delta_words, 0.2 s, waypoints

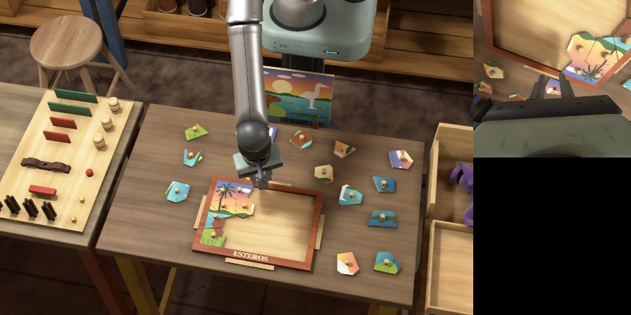R -7 1417 941, 7 99 14, -97 10 -23, 28. Base. Camera 1480, -4 81 58, 100 5 0

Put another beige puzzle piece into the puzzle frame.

R right 20 away 27 tipaway 5 cw 7 tipright 1 B500500500
